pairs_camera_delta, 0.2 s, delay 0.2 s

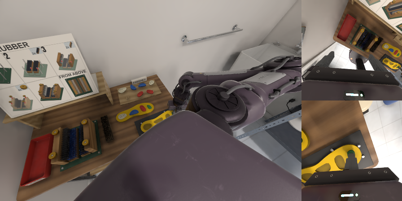R 162 84 690, 0 58 82, 100 -4 3, 0. L -507 81 221, 0 58 81, 66 -61 44, 110. Base. Head -49 54. Camera 1448, 0 -58 -81

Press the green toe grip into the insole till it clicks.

R: position x=-1 y=+7 z=+8 rotation rx=-0.2 ry=-0.2 rz=+0.2 grip=+1 | L: position x=+0 y=-1 z=+0 rotation rx=-0.1 ry=+0.0 rz=+0.0 | base forward=+0 left=+0 turn_left=+0.0
